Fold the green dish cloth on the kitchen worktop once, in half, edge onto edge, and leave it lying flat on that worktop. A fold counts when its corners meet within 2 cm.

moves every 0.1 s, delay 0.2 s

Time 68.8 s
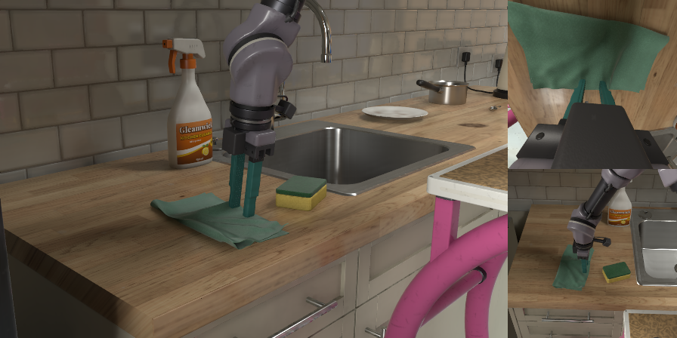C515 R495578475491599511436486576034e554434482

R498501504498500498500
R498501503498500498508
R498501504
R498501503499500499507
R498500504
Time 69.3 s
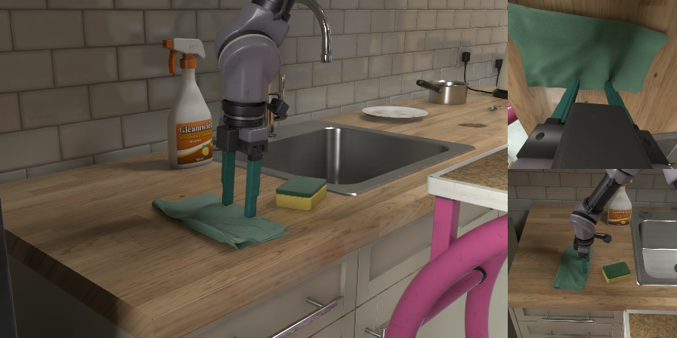C515 R494578477495600507436492576050e552436488

R498501504499500499508
R498500504
R498500504499500500507
R497500504
R497500503500501500506
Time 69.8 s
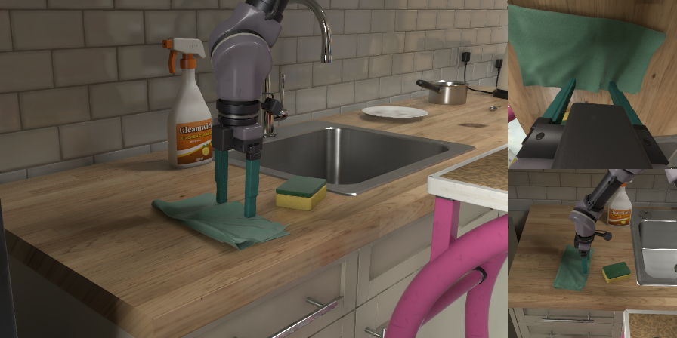C515 R493578479497600505436494577071e551437491

R498500503
R498500503500500500500
R498500504
R498500504500500500500
hold
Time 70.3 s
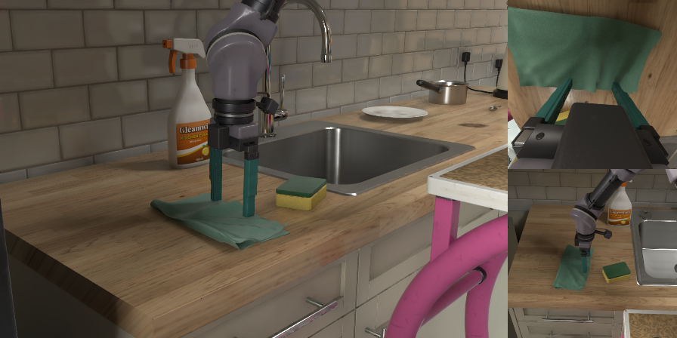C515 R491578480497600504436495577078e551438493

R500500501
R500500500500500500500
hold
hold
hold
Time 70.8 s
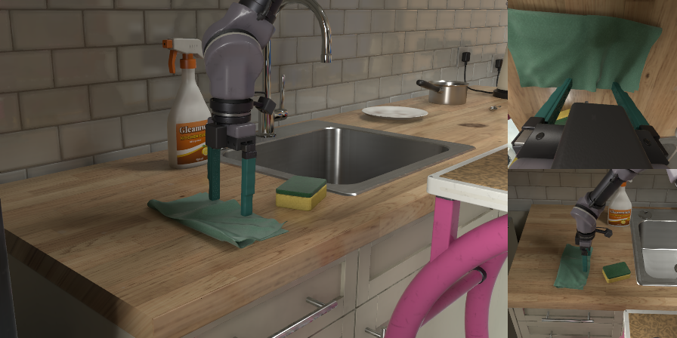C515 R490579481498600503436496577078e550439494

R501496500
R501491500
R502482500
R503473500
R505463500
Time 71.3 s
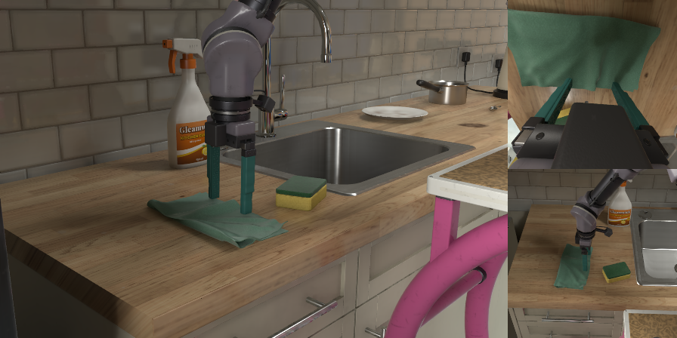C515 R490577481498600503436496577078e552436494

R509457500
R514455499
R517458499
R518464500
R517472500
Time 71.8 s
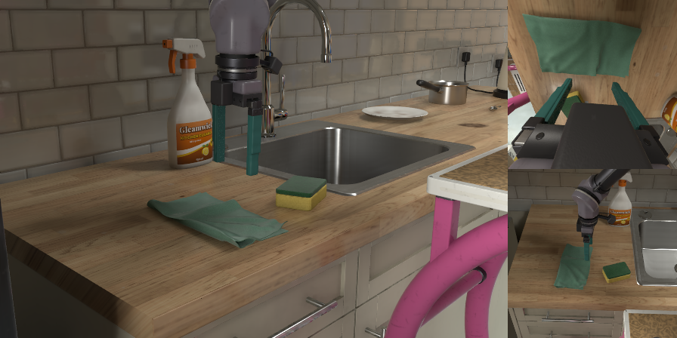C515 R495557481497600503436495577078e566424495

R513481499
R509488500
hold
hold
hold
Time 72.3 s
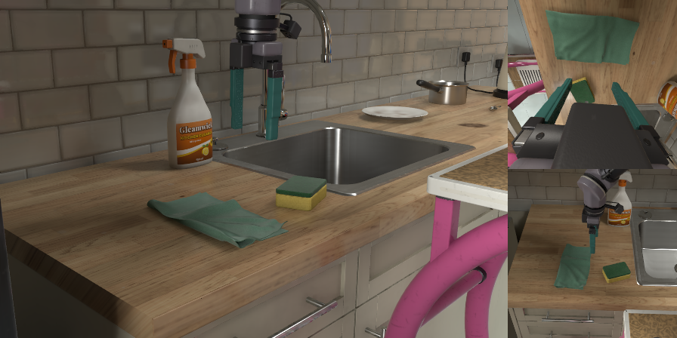C515 R501546482497600503436496577078e574418495

R501499499
hold
hold
hold
hold
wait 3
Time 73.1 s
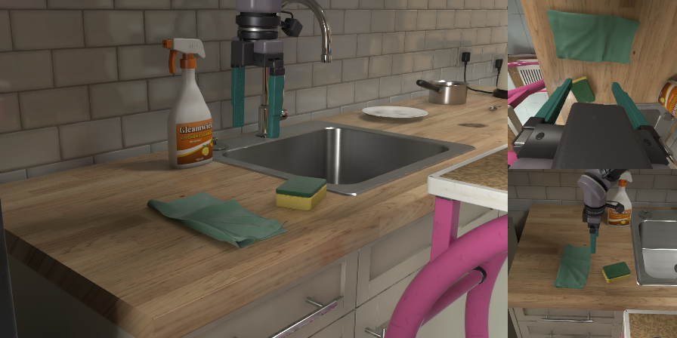C515 R501546481497600503436496577078e574418495

hold
hold
hold
hold
hold
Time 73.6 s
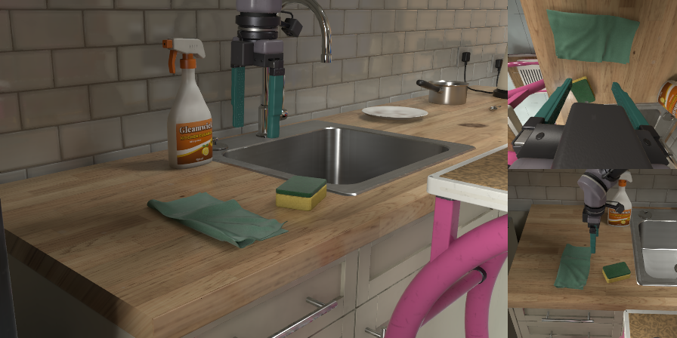C515 R501546481497600503436496577078e574418495

hold
hold
hold
hold
hold
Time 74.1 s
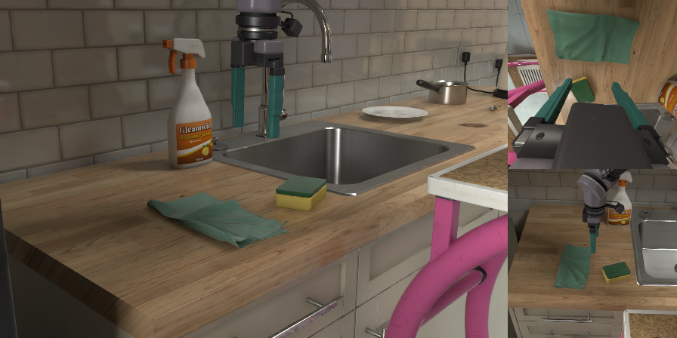C515 R501546481497600503436496577078e574418495

done
